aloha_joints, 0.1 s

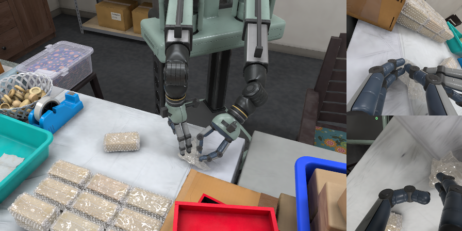R joints 25 83 49 -1 -85 -30, 463 -368 25, -3 0 -100, 100 8 -3, 30, tips 0 27 101, 12 74 144, -12 74 145. L joints -32 76 175 54 -45 52, 586 -331 39, 19 -79 -58, -71 -52 48, 0, tips 0 8 146, 12 -6 147, -12 -5 149. Torso joints 554. Camera 1093 -623 692, -71 28 -65, 37 93 -1
[-0.560, 1.326, 0.175, 0.939, -0.783, 0.914, 0.00, 0.000, 0.008, 0.146, 0.012, -0.006, 0.147, -0.012, -0.005, 0.149, 0.438, 1.453, 0.049, -0.015, -1.482, -0.520, 0.24, 0.000, 0.027, 0.101, 0.012, 0.074, 0.144, -0.012, 0.074, 0.145, 0.554]

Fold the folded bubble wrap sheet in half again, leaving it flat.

[-0.559, 1.329, 0.176, 0.936, -0.785, 0.734, 0.00, 0.000, -0.005, 0.140, 0.012, 0.003, 0.143, -0.012, 0.008, 0.142, 0.429, 1.442, 0.058, -0.036, -1.506, -0.505, 0.12, 0.000, 0.027, 0.101, 0.012, 0.069, 0.147, -0.012, 0.069, 0.147, 0.554]
